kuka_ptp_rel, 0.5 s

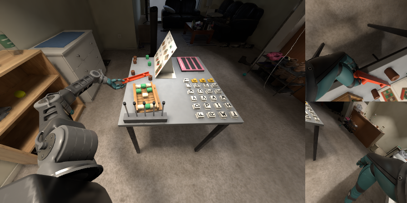R joints 22 114 -14 132 88 -52 43, 433 -365 162, 0 0 -100, 100 0 0, 96, tips 15 -12 123, 21 106 124, 4 106 125, -13 107 122. L joints 120 122 -121 63 132 -63 96, 292 811 3, 98 -19 0, 0 0 100, 18, tips 15 -30 124, 24 -64 126, 6 -64 126, -10 -40 66. Torso joints 224. Base. Head 63 49. Camera 196 70 556, 30 59 -75, 89 -45 0

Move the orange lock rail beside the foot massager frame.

R: PTP_REL {A1 -0.06, A2 -0.03, A3 0.07, A4 -0.02, A5 -0.02, A6 -0.02, A7 0.02}
L: PTP_REL {A1 0.07, A2 -0.10, A3 -0.05, A4 -0.14, A5 0.03, A6 -0.04, A7 -0.03}
L: GRIP(5.2)
L: SET_thumb({thumb_x -0.1, thumb_y -6.2, thumb_z -0.1})
L: SET_index({index_x 0.1, index_y 9.0, index_z 0.1})
L: SET_middle({middle_x 0.0, middle_y 7.1, middle_z 0.0})
